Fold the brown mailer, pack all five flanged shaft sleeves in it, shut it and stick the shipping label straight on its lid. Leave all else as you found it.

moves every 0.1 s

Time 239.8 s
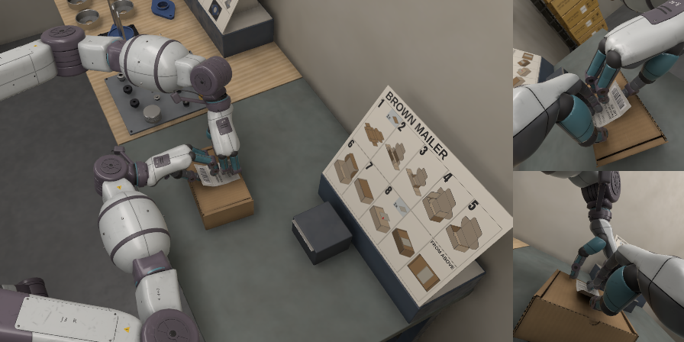C554 R465775447561577519575436519025t521532653i530578655m506578654e455752325 L476777460495599512457487589037t522472653i529416654m506414654e369732520

R498499500t500502500 Li502482503m500490503
R498499499 Li502481502m499490503
R498499499t500503500 Li502480502m499490503
Li502480502
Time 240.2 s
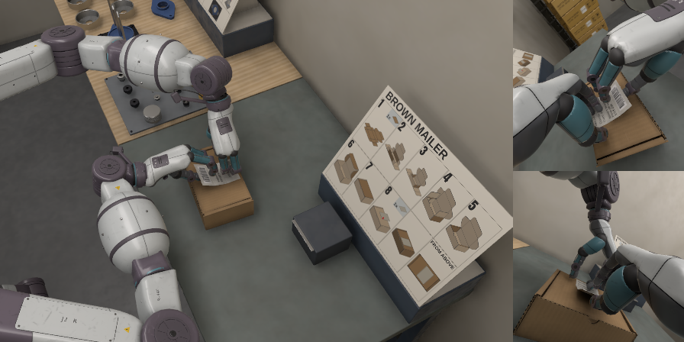C554 R464775446561577519575436519023t521535653i530578655m506578654e455752324 L476777461495599512457487589038t522472653i530416654m506413654e369732520

R499499500 Li502479502m499490503
R498499499t500501499 Li502479502
R498499499t500501499 Li502478502
R498499499t500501499 Li502477502
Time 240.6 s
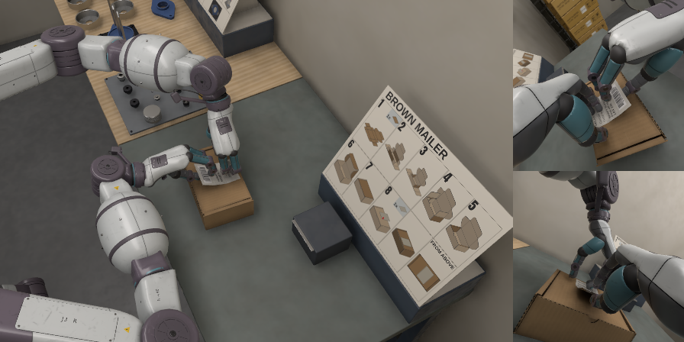C554 R464774446561577519575436519021t522537653i530578655m506578654e455752324 L476777461495599512457487589038t522472653i530415654m506412654e369732520

R498498499 Lm499490503
R499500499 Li502478502
R500501500t500500501e501497501
R500501500t500501501e501497501 Li501479502
